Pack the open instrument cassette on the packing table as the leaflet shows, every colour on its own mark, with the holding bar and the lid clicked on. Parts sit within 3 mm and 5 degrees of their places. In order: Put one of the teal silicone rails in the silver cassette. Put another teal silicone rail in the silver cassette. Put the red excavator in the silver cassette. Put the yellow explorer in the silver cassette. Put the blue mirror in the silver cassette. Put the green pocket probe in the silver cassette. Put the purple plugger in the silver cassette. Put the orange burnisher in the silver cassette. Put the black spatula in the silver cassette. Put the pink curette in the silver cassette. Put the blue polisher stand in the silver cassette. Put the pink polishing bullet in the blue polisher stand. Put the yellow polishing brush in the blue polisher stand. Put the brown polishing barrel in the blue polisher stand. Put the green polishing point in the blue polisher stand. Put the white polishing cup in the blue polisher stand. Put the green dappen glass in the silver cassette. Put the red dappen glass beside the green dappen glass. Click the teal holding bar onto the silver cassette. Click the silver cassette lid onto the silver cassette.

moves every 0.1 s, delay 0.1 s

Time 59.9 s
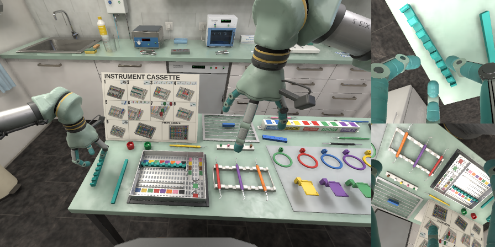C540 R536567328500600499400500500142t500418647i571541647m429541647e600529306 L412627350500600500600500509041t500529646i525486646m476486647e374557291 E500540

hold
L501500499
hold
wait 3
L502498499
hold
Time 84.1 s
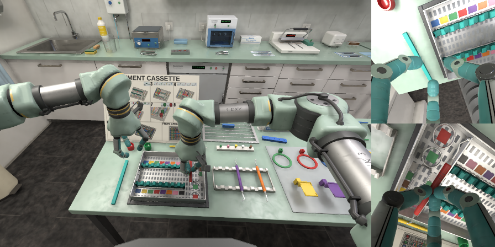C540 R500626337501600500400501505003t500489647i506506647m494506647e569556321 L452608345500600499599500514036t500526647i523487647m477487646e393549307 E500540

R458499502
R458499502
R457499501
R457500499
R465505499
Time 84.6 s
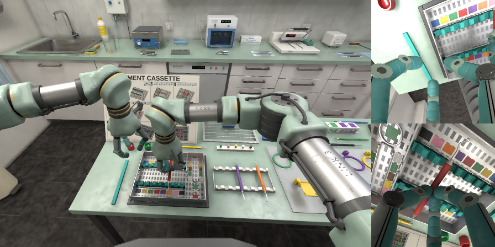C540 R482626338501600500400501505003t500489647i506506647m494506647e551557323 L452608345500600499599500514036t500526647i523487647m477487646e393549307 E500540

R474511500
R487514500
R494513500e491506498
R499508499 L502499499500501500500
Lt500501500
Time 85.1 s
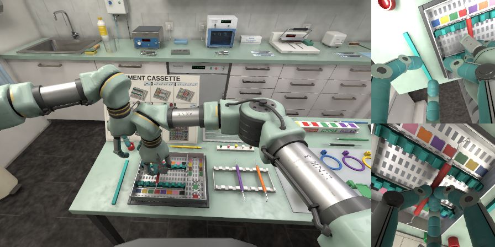C540 R473630339500600500400500505002t500489647i506506647m494506647e541561322 L452608345500600499599500514036t500525647i523487647m477487646e393549307 E500540

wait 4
R502499499
hold
hold
R503499499
hold
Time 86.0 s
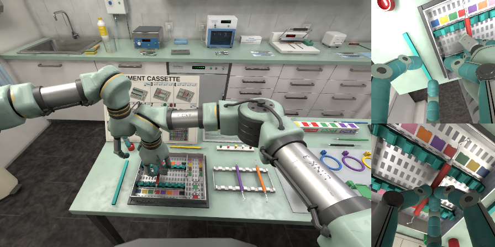C540 R474632340500600500400500506002t500489647i506506647m494506647e541561323 L453609347500600499599500512036t500526647i523487647m477487646e394549309 E500540

hold
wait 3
R500499498
R500500498
R500502499501500500500
R501503499
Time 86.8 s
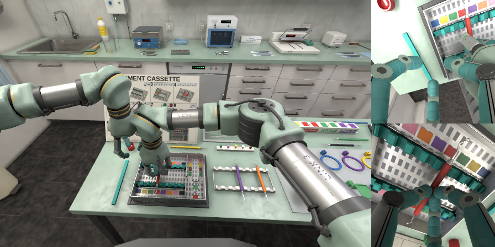C540 R474632340500600500400500506002t500489647i506506647m494506647e541561323 L453609347500600499599500512036t500526647i523487647m477487646e394549309 E500540

R501504499502500500500
R501503499
R501503499
R501502499
hold
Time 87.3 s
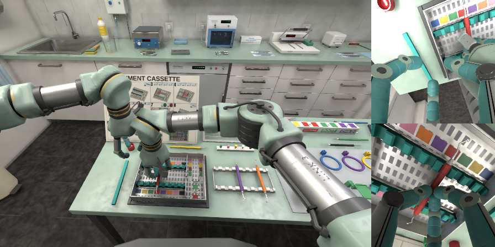C540 R474634340501600502400500506002t500489647i506506647m494506647e541562322 L453609347500600499599500512036t500526647i523487647m477487646e394549309 E500540

hold
hold
hold
hold
hold
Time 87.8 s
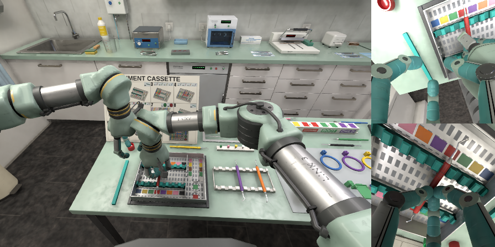C540 R474635340500600502400500506000t500492646i506505646m494505646e541562322 L453609347500600499599500512036t500526647i523487647m477487646e394549309 E500540

hold
hold
hold
hold
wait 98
Rt500499500i498498498m501498498
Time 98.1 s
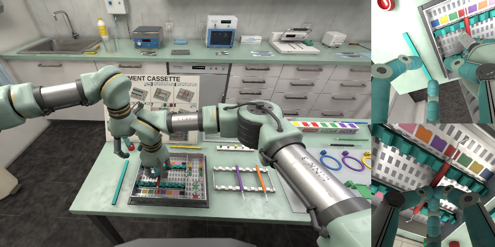C540 R474635340500600502400500506000t500492646i506505646m494505646e541562322 L453609347500600499599500512036t500526647i523487647m477487646e394549309 E500540

Rt500493500i506502499m494502499
Rt500489501i510505500m489505500
Rt500489501i510505501m490505501
Rt500494501m493504501
Rt500498500
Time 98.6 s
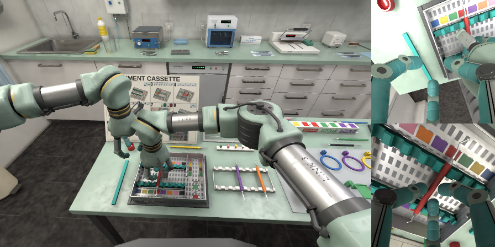C540 R474635340501600502400500506020t500481647i515509646m485509646e541562322 L453609347500600499599500512036t500526647i523487647m477487646e394549309 E500540

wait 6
R500498499
hold
hold
hold
R501497499
R502491499
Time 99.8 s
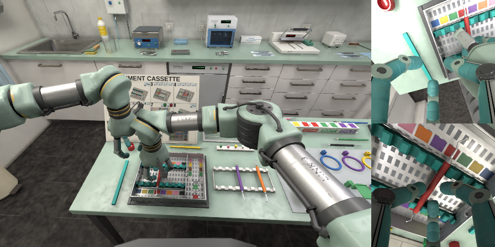C540 R474635340501600502400500506024t500480646i517510647m483510646e541562322 L453609347500600499599500512036t500526647i523487647m477487646e394549309 E500540

R504482499499500500500
R507470499
R511462499498499501500
R520461499498494501500
R530466500499489501500
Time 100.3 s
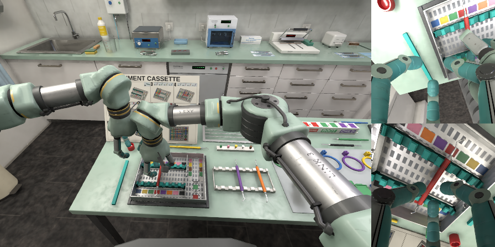C540 R475627340501600501400500506024t500480646i517510647m483510646e543557323 L453609347500600499599500512036t500526647i523487647m477487646e394549309 E500540

R542476500499483499500
R549486501500480499500
R552492501499478500500
R553495501500478500500
R553495499499478500500
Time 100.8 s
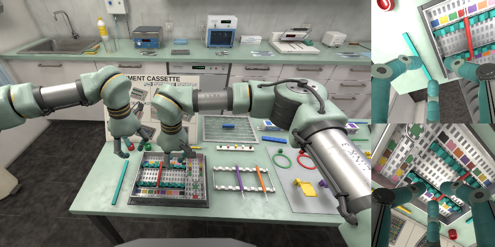C540 R491618341500600500401500483024t500480646i517510647m483510647e559549323 L453609347500600499599500512036t500526647i523487647m477487646e394549309 E500540

R553494498500478500500
R551494498500478500500
R550494499500478500500
R549493500500478499500
R550491501500478499500
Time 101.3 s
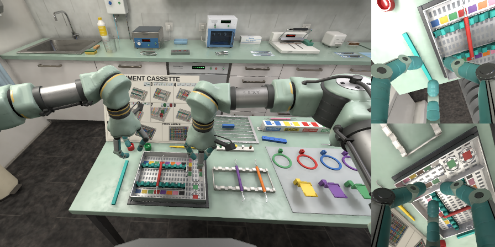C540 R513616341500600500412499452024t500480646i517510647m483510647e579545319 L453609347500600499599500512036t500526647i523487647m477487646e393549309 E500540

R550491501500478500500
R551491501500478500500
R552493499500478500500
R553494499500478500500
R553495499500478500500
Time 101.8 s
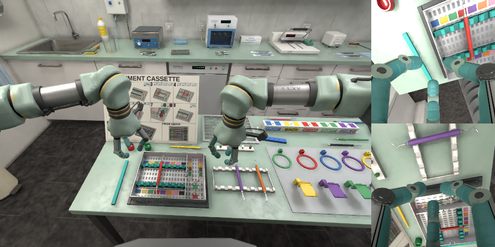C541 R533614340500600500430500429024t500480646i517510647m483510647e598542310 L454610345500600499599500513036t500526647i523487647m477487646e394551307 E500540

R552495500500478500500
R551494500500478499500
R550493500500477499500
R550493501500477499500
R549494502500478500500
